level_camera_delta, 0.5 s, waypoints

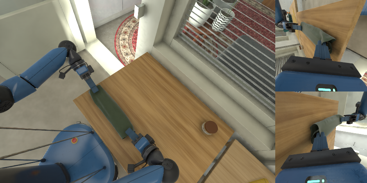R 25 637 105, -55 54 64, -44 -84 33, 2. L -152 637 308, 54 54 -64, -28 84 47, 3. Base. Camera 679, 9 90 43, 100 -9 0

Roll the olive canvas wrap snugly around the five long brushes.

R501492500494506506501 L500492501495495506499
